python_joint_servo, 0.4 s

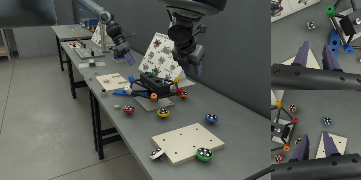R joints 77 56 -93 116 -47 -28 -70, 530 -185 266, 51 26 -82, 45 -89 0, 36. L joints 81 69 -117 104 -25 -5 -95, 492 322 159, 39 -35 -85, -56 -82 8, 36. Torso joints 558. Base. Camera 53 -768 531, 35 83 -43, 92 -39 0
right.servo_j([1.352, 0.981, -1.629, 2.018, -0.820, -0.490, -1.222])
right.gripper.move(0.036)
left.servo_j([1.411, 1.200, -2.039, 1.807, -0.433, -0.080, -1.658])
left.gripper.move(0.036)
torso.move(0.558)
base.move(0.000, 0.000, 0.000)

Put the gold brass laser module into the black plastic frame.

left.servo_j([1.362, 1.283, -2.024, 1.848, -0.447, -0.162, -1.427])
